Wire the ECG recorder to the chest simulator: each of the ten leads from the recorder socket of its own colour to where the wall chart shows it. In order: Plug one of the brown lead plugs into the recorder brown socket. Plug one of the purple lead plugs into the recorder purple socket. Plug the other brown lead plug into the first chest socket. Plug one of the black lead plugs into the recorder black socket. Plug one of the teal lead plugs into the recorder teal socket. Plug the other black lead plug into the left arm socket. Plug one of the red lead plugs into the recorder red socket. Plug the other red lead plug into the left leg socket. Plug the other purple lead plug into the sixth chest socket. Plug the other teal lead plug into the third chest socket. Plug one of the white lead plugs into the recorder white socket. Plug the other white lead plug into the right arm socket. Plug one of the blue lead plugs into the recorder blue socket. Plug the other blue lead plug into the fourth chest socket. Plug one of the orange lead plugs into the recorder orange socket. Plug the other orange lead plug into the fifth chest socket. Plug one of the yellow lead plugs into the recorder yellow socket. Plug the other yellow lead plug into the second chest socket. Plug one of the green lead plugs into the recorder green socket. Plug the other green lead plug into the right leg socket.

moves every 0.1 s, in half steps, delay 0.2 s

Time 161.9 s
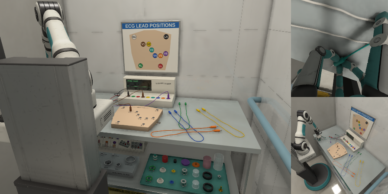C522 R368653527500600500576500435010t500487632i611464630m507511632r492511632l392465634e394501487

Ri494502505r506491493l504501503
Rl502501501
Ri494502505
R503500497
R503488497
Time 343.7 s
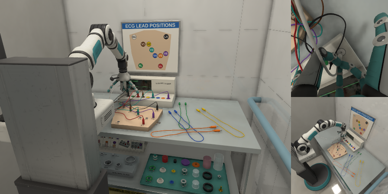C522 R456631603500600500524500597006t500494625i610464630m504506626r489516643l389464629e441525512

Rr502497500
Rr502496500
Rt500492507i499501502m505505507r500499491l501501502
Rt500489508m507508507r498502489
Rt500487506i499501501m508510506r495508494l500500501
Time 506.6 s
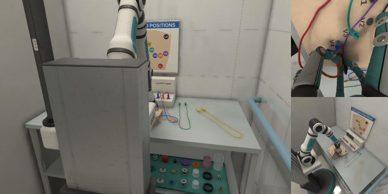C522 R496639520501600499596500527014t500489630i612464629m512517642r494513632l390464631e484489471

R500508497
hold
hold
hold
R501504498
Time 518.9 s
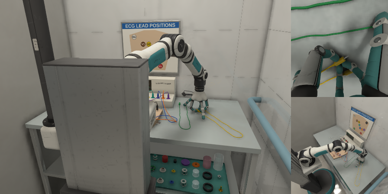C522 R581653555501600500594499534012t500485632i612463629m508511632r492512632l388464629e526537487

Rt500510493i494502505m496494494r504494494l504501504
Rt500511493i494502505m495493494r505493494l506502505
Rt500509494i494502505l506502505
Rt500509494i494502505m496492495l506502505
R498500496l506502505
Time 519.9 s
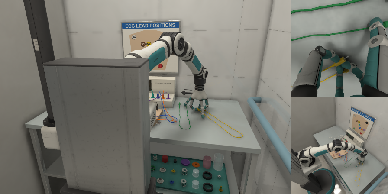C522 R581647555500600500594500534010t500487631i603467637m507511631r493511631l396466636e525532486

R495370515500492497500i493502504l507502504
R486378538496478489500i493502504l507502504
R472400560493464481500i493502504l507502504
R462432584492450472500i494502503l507502504
R461456598496440465500
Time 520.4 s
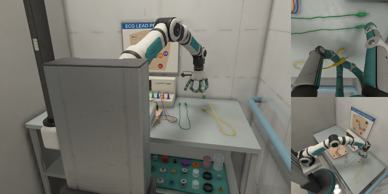C522 R578616563508600499588493548009t500487631i594470643m507510631r493511631l406469642e517519485

R458478604500434463500
R458490601504432464500
R456498597507436467500
R457500590508444472500
R460506571507464482500
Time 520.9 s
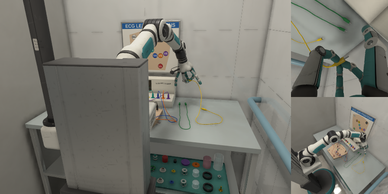C522 R568610590536592513541472587009t500487631i590471645m507510631r493511631l410471645e505521493

R467506551505484491500
R481504526504494498500
hold
hold
hold
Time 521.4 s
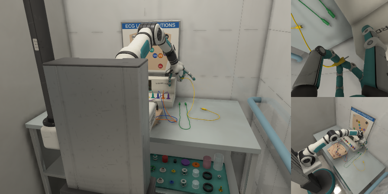C522 R561611602541588523523466591009t500487631i590471645m507510631r493511631l410471645e501525496

hold
R503498497
hold
R503498497
hold
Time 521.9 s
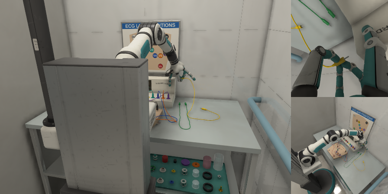C522 R561611602540588523523466591009t500487631i590471645m507510631r493511631l410471645e501525496

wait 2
Rt500510493i508497495m503504499l494498496
Ri510497494l492498495
Rt500509493i510497494m505507505l491497495
Ri510497494m503501503l491497494
Rt500507494i509497494m500496501r504490493l492497494
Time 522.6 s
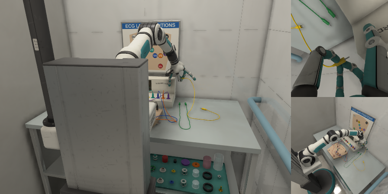C522 R561611602540588523523466591011t500489630i597469641m509514630r494512631l405469642e501525496

Rt500506495i507498494m498496501l494498495
Rm497496501l493498494
Ri505498496m496497500l492498494
hold
hold
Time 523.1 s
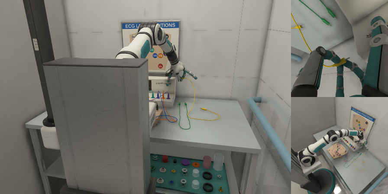C522 R561611602540588523523466591012t500489630i607466633m510514635r494512631l394466634e501525496

R489500498
R479502500
R476502500
R480500499500498503500
R484494497501498508500
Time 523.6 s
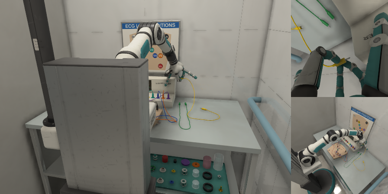C522 R558612603540588523523465591011t500489630i611464631m508514636r493512631l389464631e500524496

R490490497502496513500
R491488498504494514500
R491488498504494514500
R491488498504496514500
R491490498502496513500
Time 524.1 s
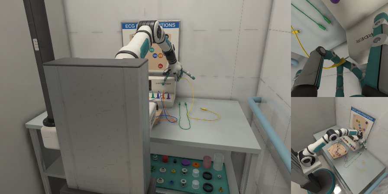C522 R555610602532591526523466591011t500489630i611464631m508514636r493511631l389464630e501521495

R490490499502496513500
R490492499505494512500
R490492499505494512500
R489492501504496514500
R486494501504496514500
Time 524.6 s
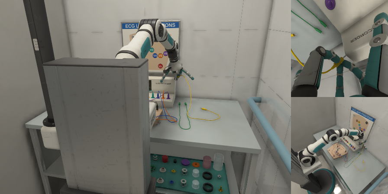C522 R552608603520593530522465591011t500488630i611464631m508514636r493511631l389464630e503520493

R486494501502494513500i503499497m504503504l499499499
R483494501502496510500m503503504
R483496501502498507500m503503504
R488494495m502503503
R495488485m502503503
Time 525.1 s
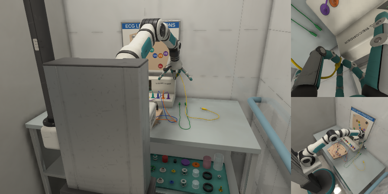C522 R548607604509594533523466591013t500489630i613463629m510514638r492512632l389464630e504520493

R487482460r506490491
R474480432497500500500
R455486406493500499500
R436496390487500500500
R424506389483500501500
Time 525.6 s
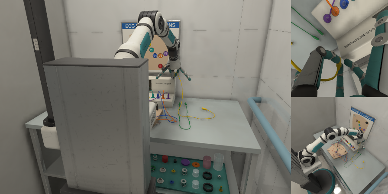C522 R544604594508594532523467591015t500489630i614463628m512517641r494512632l388464630e500505484

R416510401480500501500
R400512432476500500500
R384510472470502501500
R383510523467502501500
R394508562470502501500
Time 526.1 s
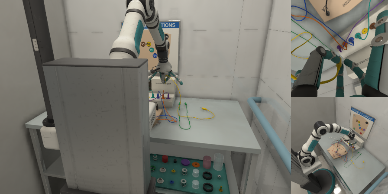C522 R521607570508598516523482596015t500489630i614463628m512517641r494512632l388463630e488493476

R424514588482502500500
R453522594492500501500
R476552571
R490580539
R498582514
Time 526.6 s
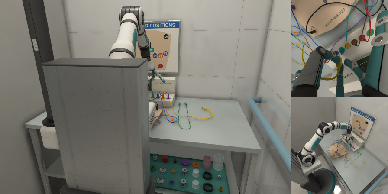C522 R499611588509600498524500597015t500489630i614463628m512517641r494513632l388463630e482515496

R500564503
R501534498
R503510497
R503500497500500500500
R501498496
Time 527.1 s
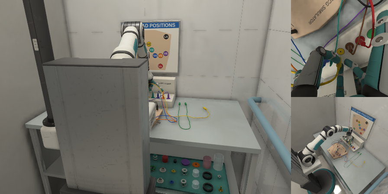C522 R498628592508600498524500597015t500489630i614463628m512517641r494513632l388463630e482523500

hold
hold
R503502500502500504500
R504508501502500507500
R504512501502500510500
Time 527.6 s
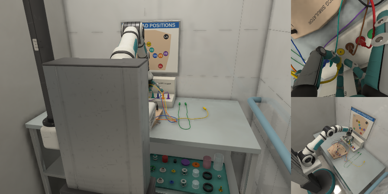C522 R498628591508600498524500597015t500489630i614463628m512517641r494513632l388463630e482523500

R506510502504500511500
R504504501
hold
hold
hold
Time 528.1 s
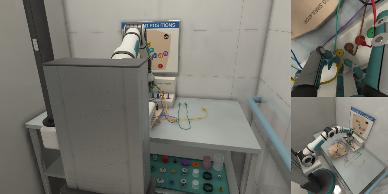C522 R499631592501600500524500597015t500489630i614463628m512517641r494512632l388463630e484525501

R500506494
R499512492
R501512493
R501508496
R501506498
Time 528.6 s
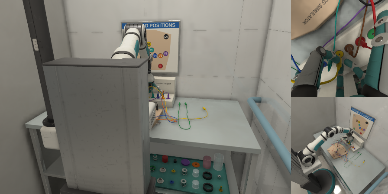C522 R499632592501600500524500597015t500489630i614463628m512517641r494513632l388463630e484525501

R501506498
R501506498
R500506497
R500504497
hold
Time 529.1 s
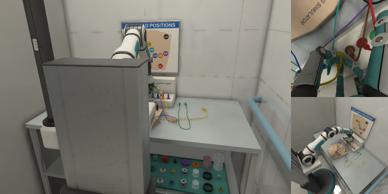C522 R499635592501600500524500597015t500489630i614463628m512517641r494513632l388463630e484526501

hold
hold
R500504497
R498504499500500503500
R498506499
hold
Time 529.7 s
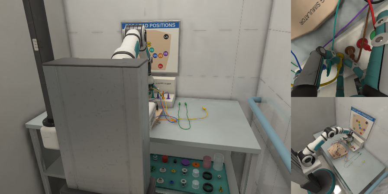C522 R498635592501600500524500597015t500489630i614463628m512517641r494513631l388463630e484527502

R498504499
hold
R500504497
hold
hold
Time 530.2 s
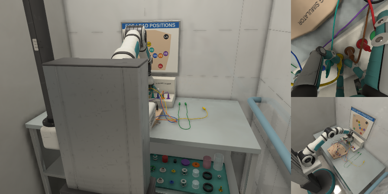C522 R498636592500600500524500597015t500489629i614463628m512517641r494513631l388463630e485527502

Rt500496503i499500501m496495491r497499501l499500499
Rt500492504m498497492r495502502
R501502498t500491504m499498493r494503502
Rt500493503r495503502
R503494497t500499500r499501500
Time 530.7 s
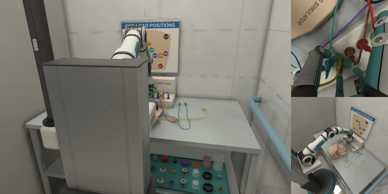C522 R498637592500600500524500597018t500483633i613463628m510514633r490513633l388463629e485528502

R501486496
R501476496t500502499r502500499
R503468497
R503468497
R501480496
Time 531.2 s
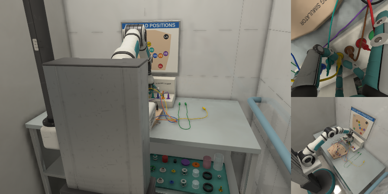C522 R498632592500600500524500597020t500482633i613463629m510514633r489515633l387463629e485525501

hold
hold
hold
Rt500504500m498497500r502497500
Rt500505500m497496500r503496500
Rt500505500m497496500
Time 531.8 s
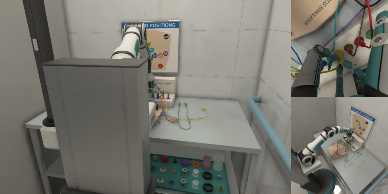C522 R498630592500600500524500597019t500483633i613463629m510514633r490514632l387463629e484524500

Rt500505500m497495500r503496500
Rt500505500m497495500r503496500
Rt500505500m497495500r503496500
Rt500505500m496495500r503495500
Rt500501500m495495501r502497500
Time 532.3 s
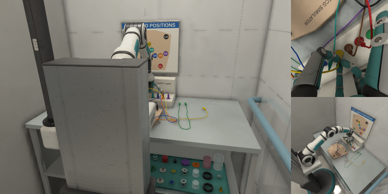C522 R498630592500600500524500597004t500491633i613463629m507507634r493509633l387463629e484524500

Rt500506495i498501502m495495495r504495495l501500501
Rt500512489i494502505m492491489r508490490l503501503
R503502497t500517486m490488485r510488487l505502504
R503504497t500514488i494502505m491490488r509489489l506502505
R503510497t500515488i494502505m491489488l506502505
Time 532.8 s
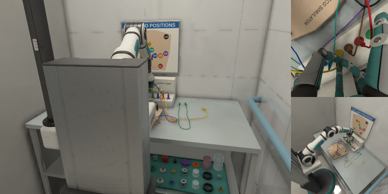C522 R498630592500600500524500597001t500492633i609464632m505506634r494507634l390464631e484524500

R503516497t500516486i494502505m490488486r510487487l506502505
R503522497i494502504l506502504
R503526497i494502504l506502504
R503524497i494502504l506502504
R503528497t500516487i494502504l506502504
